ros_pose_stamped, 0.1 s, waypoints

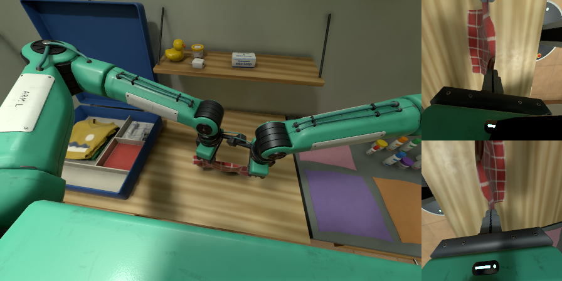R 416 -88 154, 18 5 -98, 98 -3 18, 2. L 423 51 162, 2 -5 -100, -96 27 -3, 2. Base. Head 9 52. Camera 130 11 649, 61 9 -79, 15 -99 0
right_pose: {position: {x: 0.4161, y: -0.0882, z: 0.1539}, orientation: {x: 0.714, y: 0.694, z: 0.083, w: 0.043}}
right_gripper: {position: 0.0019}
left_pose: {position: {x: 0.4229, y: 0.0514, z: 0.1622}, orientation: {x: 0.604, y: -0.797, z: 0.024, w: 0.008}}
left_gripper: {position: 0.0018}
base: {forward: 0.0000, left: 0.0000, turn_left: 0.000}
head: {pan: 0.152, tilt: 0.899}

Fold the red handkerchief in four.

right_pose: {position: {x: 0.3891, y: -0.0774, z: 0.1940}, orientation: {x: 0.709, y: 0.704, z: 0.036, w: -0.001}}
right_gripper: {position: 0.0000}
left_pose: {position: {x: 0.3898, y: 0.0638, z: 0.2010}, orientation: {x: 0.606, y: -0.795, z: 0.022, w: 0.009}}
left_gripper: {position: 0.0000}
head: {pan: 0.149, tilt: 0.899}
